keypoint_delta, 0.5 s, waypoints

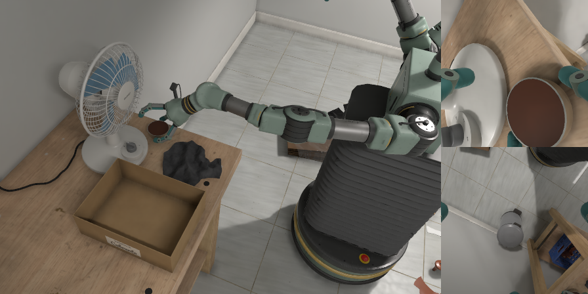R 344 586 1258, 0 100 0, -38 0 -93, 142, tips 0 -82 147, 71 41 147, -71 41 147. L -172 904 873, -76 65 6, 39 38 84, 95, tips 0 59 146, 47 -27 147, -47 -27 146. Camera 939, 4 75 65, 100 -6 0

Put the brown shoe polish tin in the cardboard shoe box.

R500500499500500501499500501 L499500497480480458519518542t500479499i473515495m528515495
